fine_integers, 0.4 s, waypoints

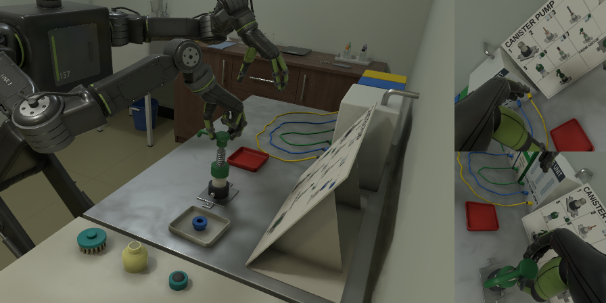R 543 13 177, 0 0 -100, 68 73 0, 29, tips 16 25 124, 23 68 125, 5 69 125, -10 43 56, -22 42 51. L 553 205 259, 0 0 -100, -100 0 0, 96, tips 15 12 123, 21 -106 124, 4 -106 125, -13 -107 122, -28 -104 102. Base. Camera 910 -747 563, -37 81 -46, 89 45 7
54322,1280,17661,-11497,-29210,5,2893,1552,2456,12415,2333,6776,12543,532,6922,12480,-1005,4304,5590,-2197,4183,5068,55311,20522,25932,22197,-22185,-21,9600,1500,1197,12309,2112,-10564,12424,400,-10618,12530,-1257,-10691,12154,-2815,-10436,10223,0,0,0

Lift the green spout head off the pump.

54258,1275,18721,-11495,-29215,6,1415,2046,6632,10521,2054,4475,11740,582,4819,11582,-1017,4328,5581,-2160,4185,5058,55319,20519,25927,22199,-22187,-43,9600,1500,1195,12309,2112,-10564,12425,400,-10617,12531,-1257,-10692,12153,-2815,-10436,10223,9,-3,-1
